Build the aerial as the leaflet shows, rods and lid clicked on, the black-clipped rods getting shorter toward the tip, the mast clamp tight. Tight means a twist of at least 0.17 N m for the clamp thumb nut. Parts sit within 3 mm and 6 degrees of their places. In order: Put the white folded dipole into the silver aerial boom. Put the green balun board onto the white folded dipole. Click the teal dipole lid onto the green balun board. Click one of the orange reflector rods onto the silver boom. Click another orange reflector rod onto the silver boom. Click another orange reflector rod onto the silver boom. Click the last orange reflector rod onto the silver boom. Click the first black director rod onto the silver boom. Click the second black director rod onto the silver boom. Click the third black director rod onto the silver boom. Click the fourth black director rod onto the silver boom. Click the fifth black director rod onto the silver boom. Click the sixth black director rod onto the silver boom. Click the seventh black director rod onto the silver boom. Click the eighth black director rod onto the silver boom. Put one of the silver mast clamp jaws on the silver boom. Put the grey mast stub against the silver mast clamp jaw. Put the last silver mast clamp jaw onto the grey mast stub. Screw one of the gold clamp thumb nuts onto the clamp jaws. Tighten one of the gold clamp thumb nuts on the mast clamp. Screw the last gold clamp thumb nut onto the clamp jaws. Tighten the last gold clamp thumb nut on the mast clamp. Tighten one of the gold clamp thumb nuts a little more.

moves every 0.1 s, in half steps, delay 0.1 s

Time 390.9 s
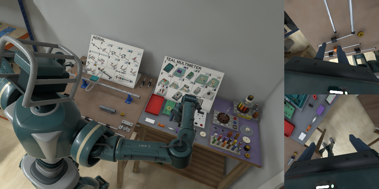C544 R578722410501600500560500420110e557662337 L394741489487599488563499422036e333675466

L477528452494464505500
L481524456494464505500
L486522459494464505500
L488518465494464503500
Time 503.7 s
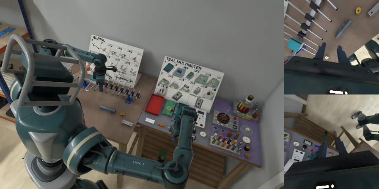C544 R576722390500600499409500458032e551666318 L466727477499600500505500400037e394670495

L559578454500536500500
L548578461500536500500
L539574468500532498500
L524560481500522498500
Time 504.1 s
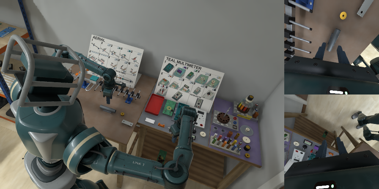C544 R577722390500600499409500458032e551666318 L479743467498600500478499402037e411677493

L509538493500512498500
L502518500500506500500
L500506502500502500500
hold
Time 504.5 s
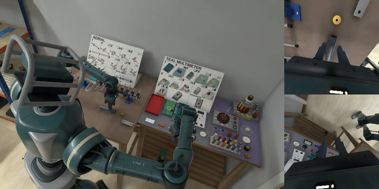C544 R576722390500600499409500458032e551666318 L482752464499600500466499406037e415682492

hold
L498510500
L496522498e504504498
L496530498
